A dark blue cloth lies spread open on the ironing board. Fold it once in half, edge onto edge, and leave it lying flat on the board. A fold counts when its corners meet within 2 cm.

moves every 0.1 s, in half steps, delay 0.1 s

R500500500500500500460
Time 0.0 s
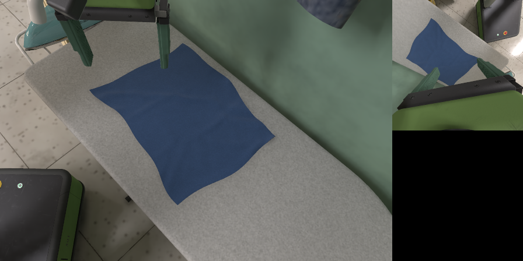C565 R477594323500600500400500499110e453527317

R502500478497492497460
R507500442492478493460
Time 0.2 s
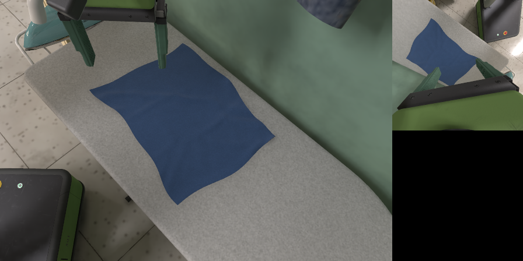C565 R477594323500600500400500499096e453527317

R514498410486466492460
R520496395484458491460
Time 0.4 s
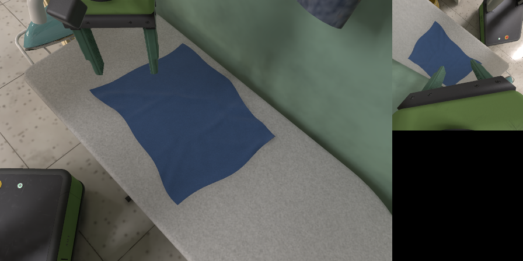C565 R478594318502600497400502492067e452527315

R528496396482458491462
R534494399480458490500
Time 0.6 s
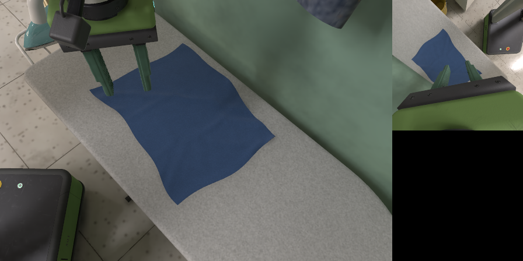C565 R480593308505600493402504479038e452527309

R541492404479458492500
R547490403479458492500
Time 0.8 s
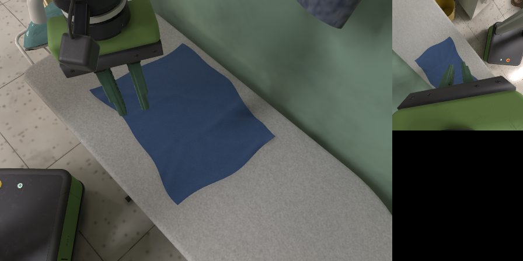C565 R483593300509599489406505467022e451527304

R554490408479458494500
R560488409476460495500
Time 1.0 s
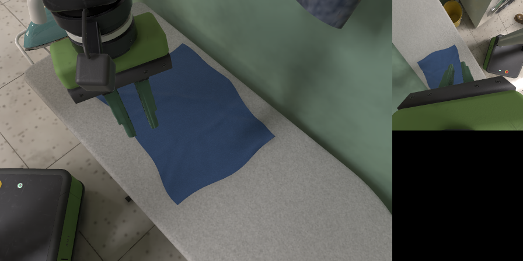C565 R487592291513598485411505455022e453527300

R555488425478466496500
R545490445482474497500
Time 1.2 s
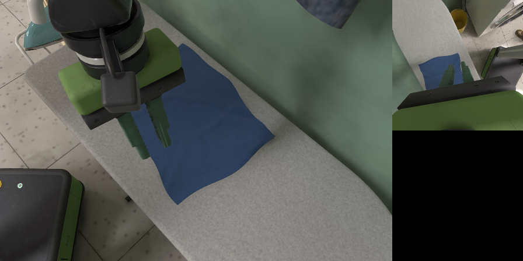C565 R492591283516597480417502444022e455527296

R528494469490484497500
R515496486
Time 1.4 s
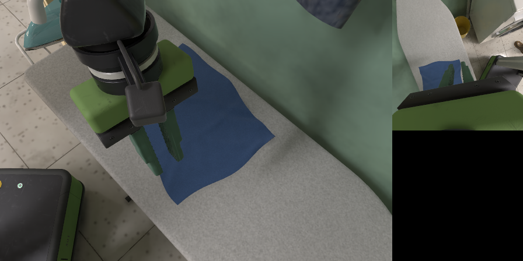C565 R496591279519595477422500438022e458527293

hold
hold
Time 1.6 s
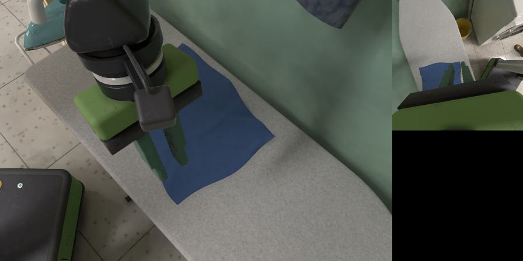C565 R497590278520595476423500436022e459527292

hold
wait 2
R500502500
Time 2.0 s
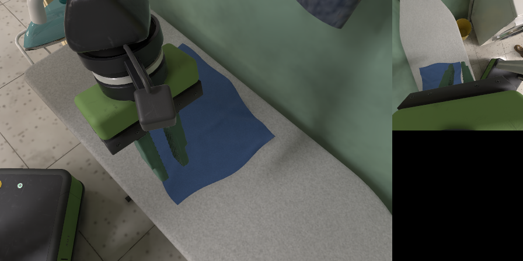C565 R497590278520595476423500437022e459527292

R500512500e499512502
R500524500e499526502
R499540502e500540500
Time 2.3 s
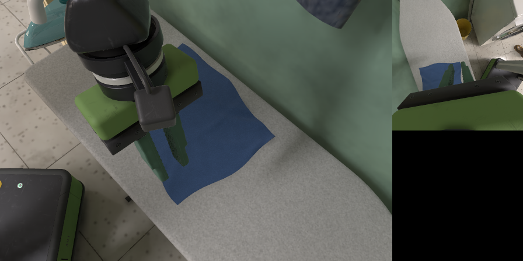C565 R497591278520595476423500437022e459527292

R499554502e501548498
R499566502e503554497
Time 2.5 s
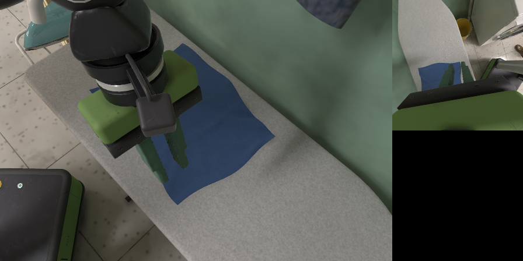C565 R497594278520595476423500437022e459530292

R500570500e506556495
R500570500e504556495
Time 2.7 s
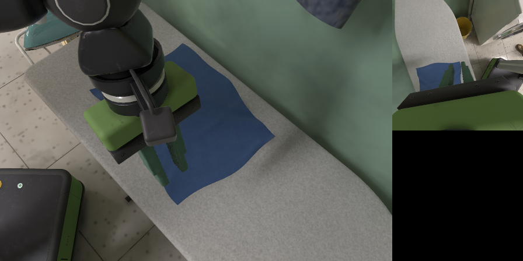C565 R497599278519595476423500437022e459535292

R500566500e501556498
R500564500e500556500
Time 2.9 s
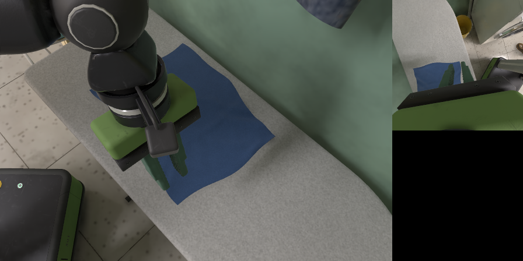C565 R497604278519596477423500437022e459540291

R500566500e500556500
R499566502e500556500
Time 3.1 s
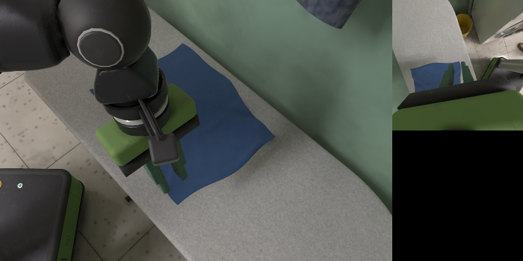C565 R497609278519596477423500437022e459545291

R499566502e500556500
R500566500e500556500
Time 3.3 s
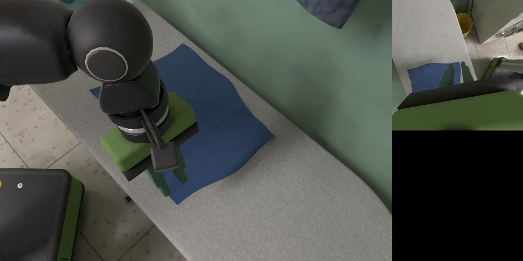C565 R497614278519596477423500437022e459550291

R500566500e500556500
R500566500e500556500
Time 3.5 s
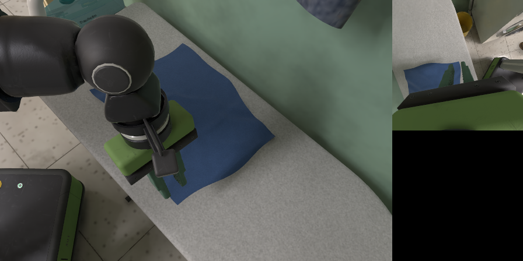C565 R497619278519596477423500437022e459555291

R500566500e500556500
R500564500e499556502
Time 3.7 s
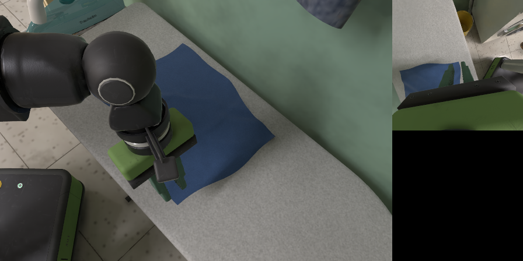C565 R497624278519596477423500437022e459560291

R500558500e497556503
R500546500e494548507
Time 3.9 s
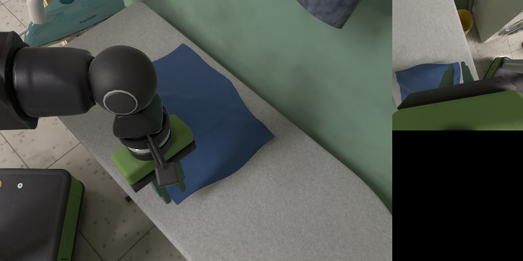C565 R497629278519595477423500437022e459565291

R499528502e496532505
Re497514503
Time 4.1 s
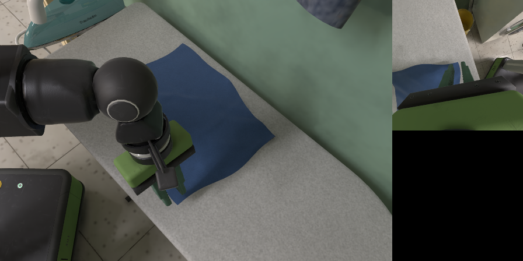C565 R497634278519595476423500437022e459570292

hold
R500500500
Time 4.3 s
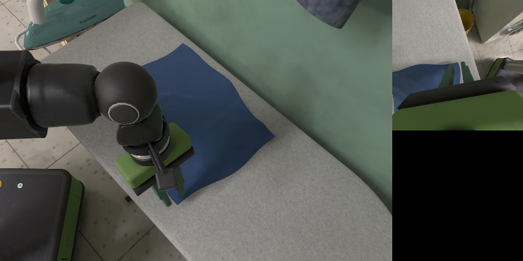C565 R497635278520595476423500437022e459571292

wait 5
R500506500
R500518500e499518502
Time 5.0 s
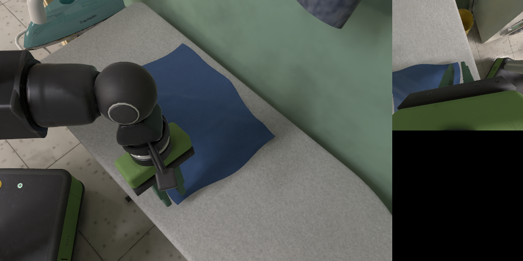C565 R497635278520595476423500437022e459571292

R500532500e499534502
R500540500e499542502
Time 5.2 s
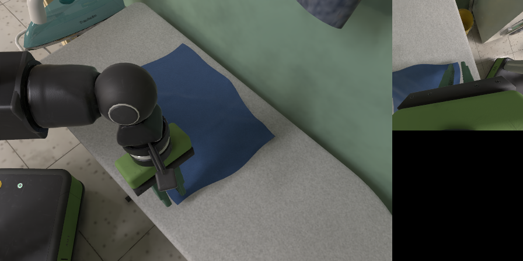C565 R497636278520595476423500437022e459572292

R500536500e499538502
hold
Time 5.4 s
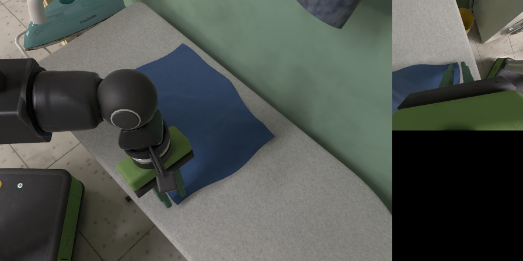C565 R497639278520595476423500437022e459576292

hold
hold
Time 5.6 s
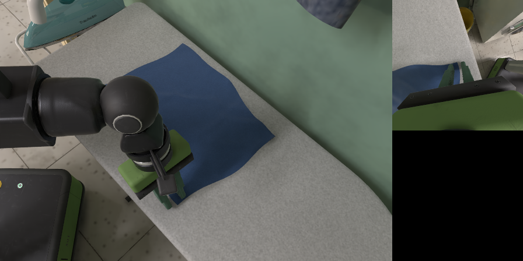C565 R497642278520595476423500437022e459578292

hold
R500502500
R500504500503498503500
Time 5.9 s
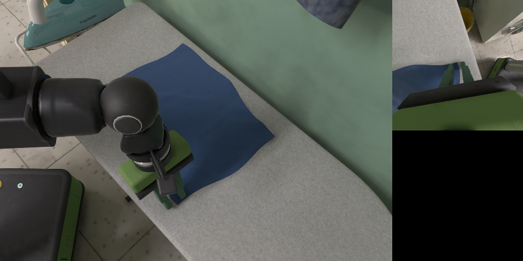C565 R497642278520595476423500437022e459578292

hold
R500502500503498503500
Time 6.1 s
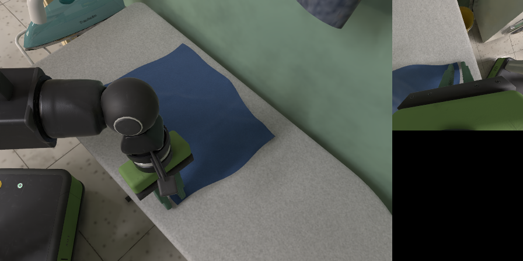C565 R497642278519595477423500436022e459579292

R499502502503500503500
hold
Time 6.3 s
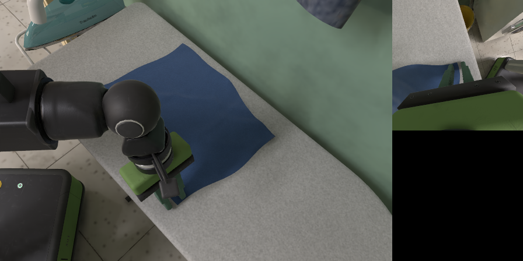C565 R497643278519596478423500436022e459579291

R502500501503500503500
R500500500
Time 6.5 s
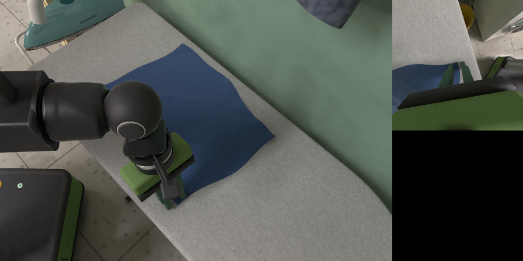C565 R497643278518596478423500436022e460579291

R500500500503500503500
R500502500
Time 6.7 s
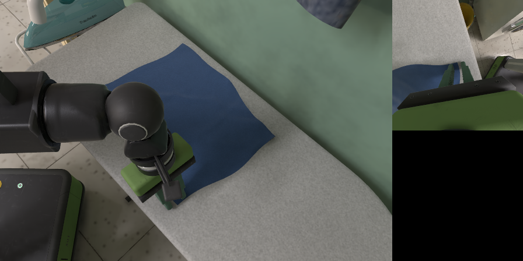C565 R497643278517596479423500436022e460578290

hold
R500502500501500502500
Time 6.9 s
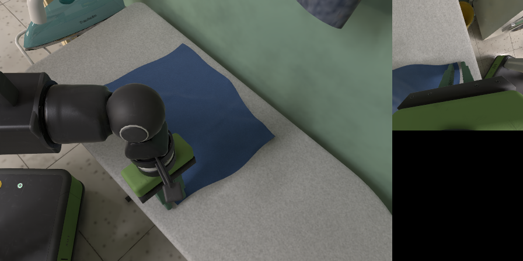C565 R497643278516597480423500436022e461578290

hold
R500504500503500503500
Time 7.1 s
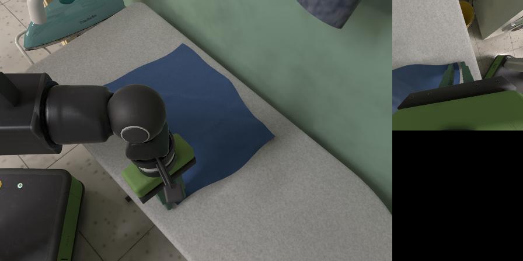C565 R497643278516597480423500436022e461578290

hold
R500500500500500500500
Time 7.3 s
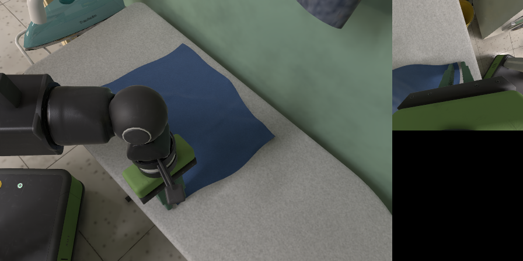C565 R497643278515597481423500436022e462578289

R499500502500500500500
hold
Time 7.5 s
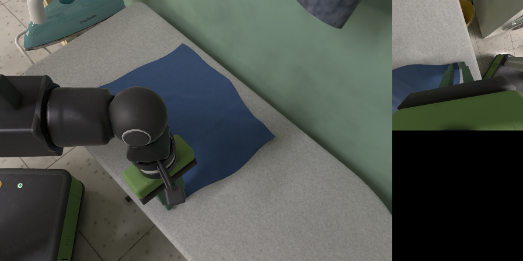C565 R497643278516597481423500436022e462578289

hold
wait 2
R499502502501500502494
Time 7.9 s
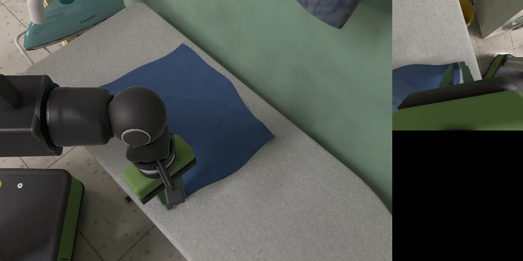C565 R497643278516597482423500436022e461578289

R499502502503500503500
R500502500503500503494
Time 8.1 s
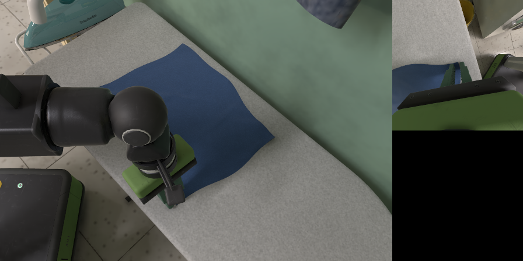C565 R497643278515597482423500436016e462578289

hold
R498502499499500502496
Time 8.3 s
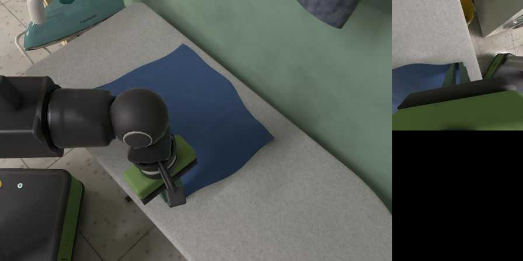C565 R497643278515597483423501436012e462578288

hold
hold
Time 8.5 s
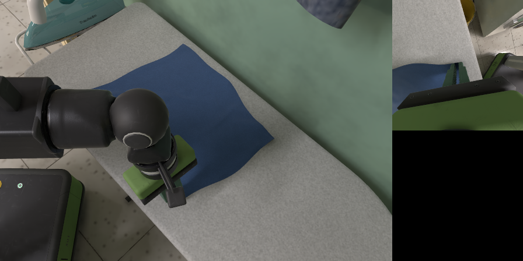C565 R497643278515597483423501436010e462578288

hold
R499502498499500502497
hold
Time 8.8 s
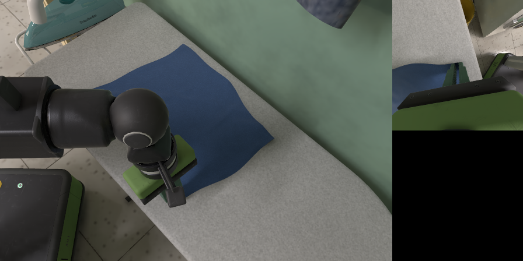C565 R497643278515597483423501436009e462578288

hold
R500500500498500501497
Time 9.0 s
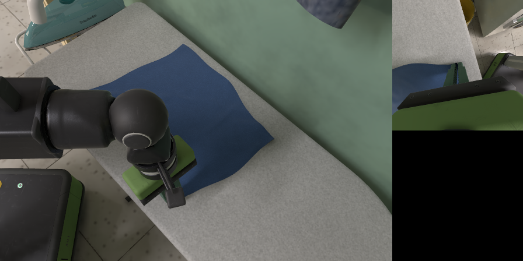C565 R497643278515598484423501436007e462578288

R500500500496500499500
hold
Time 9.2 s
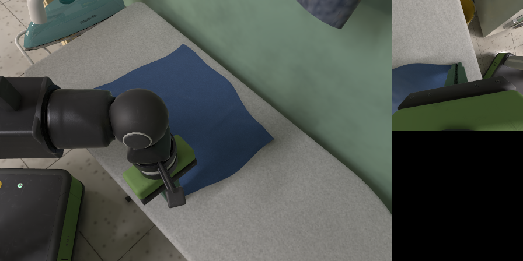C565 R497643278515597483423501436004e462578288

hold
R499500498498500501497
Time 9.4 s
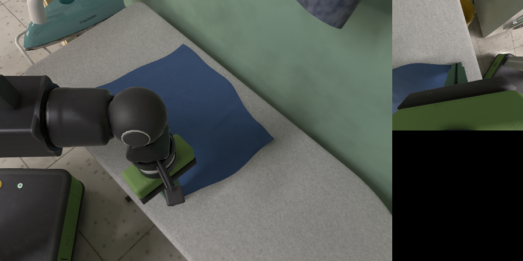C565 R497643278516597483423501436004e462578289

hold
R499500498
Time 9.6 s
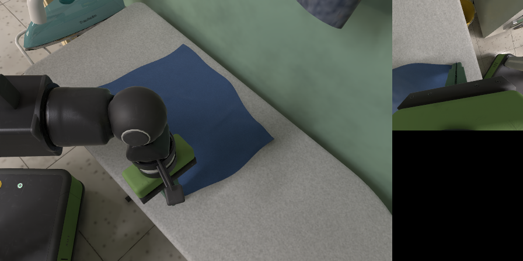C565 R497643278516597482423501436002e462578289

R499498498496500499500
R501490498486500490500
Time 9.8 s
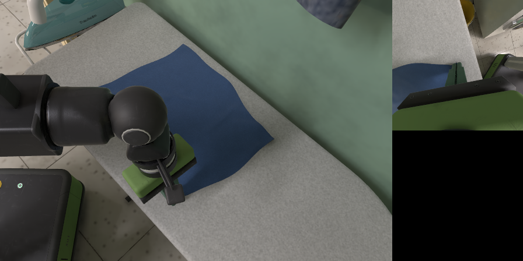C565 R497643278516597482423500436002e462578289

R500478500477500481504
R505464504467500471500
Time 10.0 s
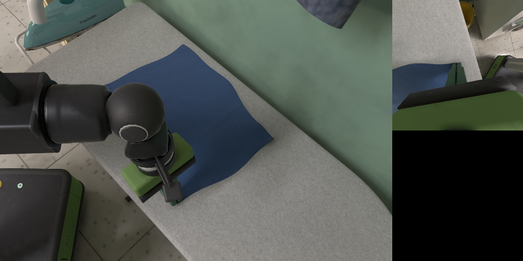C565 R497643278518596478423500436001e461578290

R510452509466500467500
R521444514464500467500
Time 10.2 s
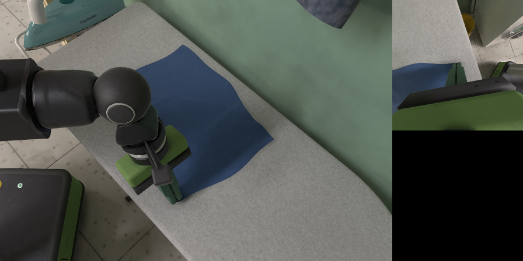C565 R497640278526591469423500436001e456578295

R531438524464500467500
R551434540466502467500
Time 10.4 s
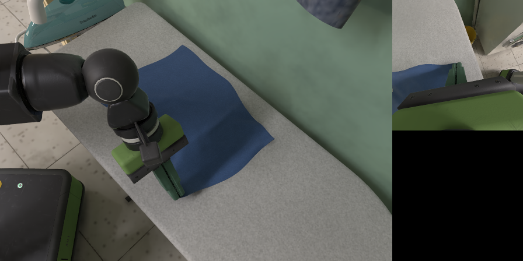C565 R499635280535585460423501436001e451578301

R571436556469502470500
R590452570480502477500
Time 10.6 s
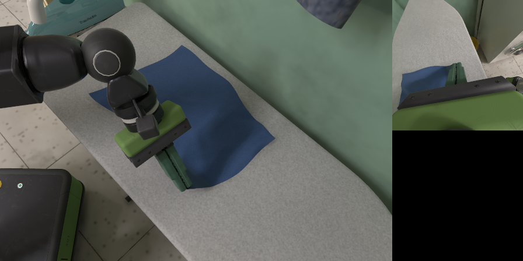C565 R503629283542576451423502436001e450578308

R602476578491500489500
R603510576505500504500
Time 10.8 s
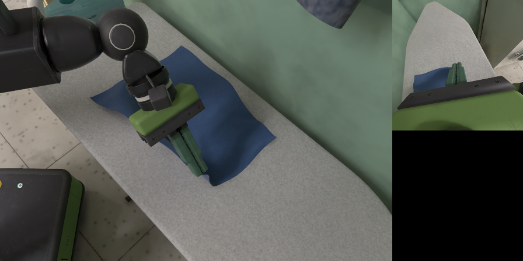C565 R511625289547570446423503436001e454578316

R594538569518500516500
R572558554531500524500
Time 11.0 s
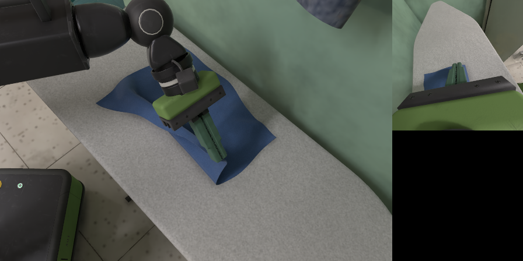C565 R520626296545572447423503437001e463578323

R549564539535500529500
R529562523539500532500
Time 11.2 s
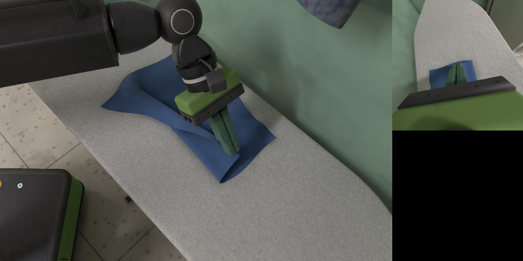C565 R526632300540579454422502437001e473578325

R517554513537500532500
R508542507532500526500
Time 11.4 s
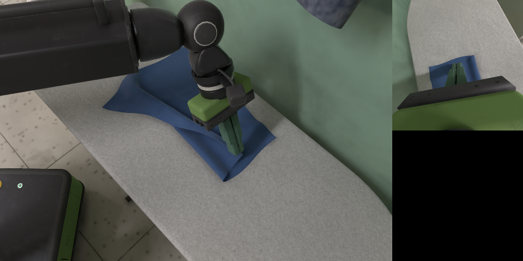C565 R529637302532587463422502438001e481578322

R503528503523500519500
R499516502515500513500
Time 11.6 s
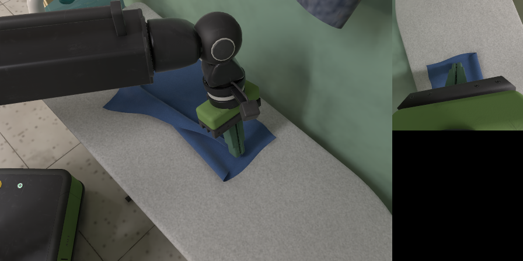C565 R529640303525593471422502438001e487578318

hold
hold
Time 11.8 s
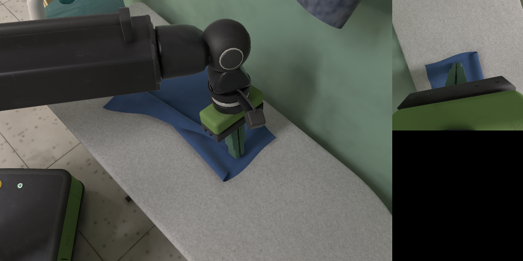C565 R529642303521595475422501438001e490578315

hold
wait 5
R508486507486500490500
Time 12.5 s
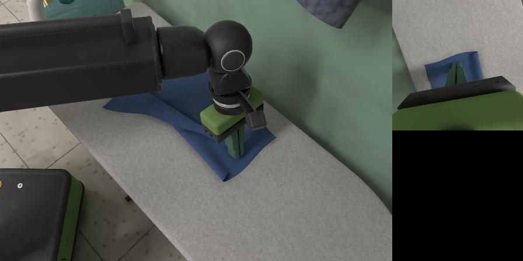C565 R529642303521595476422501438001e491578314

R522472517474500482500
R549466539471500479500
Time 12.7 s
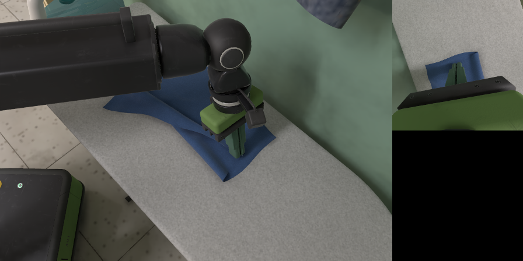C565 R530641303523593473422501438001e490578315

R577472558478500483500
R589496566497500497500
